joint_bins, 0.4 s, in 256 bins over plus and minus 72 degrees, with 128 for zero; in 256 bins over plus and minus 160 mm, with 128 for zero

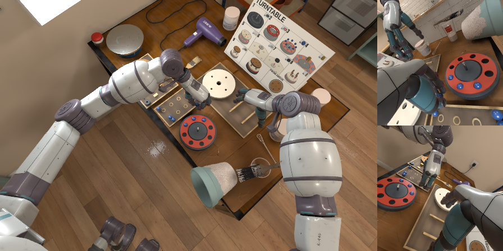R joints -50 137 88 72 117 -63 -44, 899 -215 904, 1 0 -100, 38 92 0, 119, tips 21 -14 151, 30 130 153, 6 130 154. L joints 102 23 -53 75 85 -80 -40, 858 8 820, 0 1 -100, -14 99 1, 11, tips 22 -43 153, 34 -71 154, 9 -76 155. Torso joints 281. Base. Camera 481 -184 1695, 29 18 -94, 51 -86 -1

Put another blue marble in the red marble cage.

128 128 128 128 128 128 128 255 128 128 128 128 128 128 128 128 128 126 125 126 140 118 133 148 0 128 128 128 128 128 128 128 129 128 128 128 128 128
